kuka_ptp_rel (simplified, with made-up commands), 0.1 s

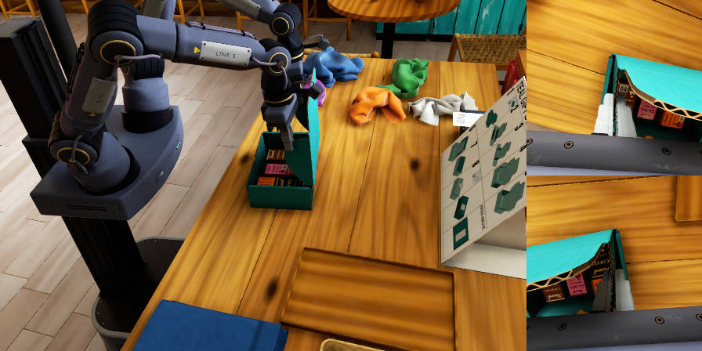R joints -11 39 10 83 -32 62 40, 545 -106 200, 12 -1 -99, -11 -99 -1, 2. L joints -37 42 -33 83 0 57 16, 546 117 199, 12 1 -99, 10 -99 0, 2. Torso joints 525. Base. Camera 679 -961 808, -18 76 -63, 98 17 -9

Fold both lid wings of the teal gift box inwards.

R: PTP_REL {A1 -0.20, A2 -0.98, A3 -0.26, A4 2.05, A5 -0.86, A6 -2.05, A7 0.71}
R: GRIP(4.5)
L: PTP_REL {A1 -0.68, A2 -0.88, A3 -0.29, A4 1.98, A5 -0.50, A6 -2.28, A7 0.05}
L: GRIP(4.5)
